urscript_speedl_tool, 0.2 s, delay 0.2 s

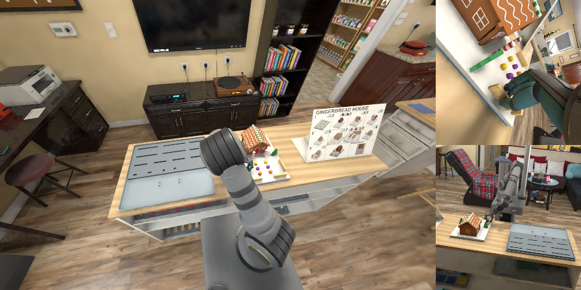R 145 672 402, 6 97 -23, 98 -2 19, 6, tips 12 29 105, 20 48 105, 5 48 105. Base. Camera 1554, 0 76 65, 100 0 0

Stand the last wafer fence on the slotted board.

speedl(in_tool([-0.020, 0.000, -0.072, 0.00, 0.00, 0.00]), a=5)
rq_move(189)
set_thumb([0.005, -0.009, 0.000])
set_index([0.000, 0.009, 0.000])
set_middle([0.000, 0.009, 0.000])
set_base([0.000, 0.000, 0.00])
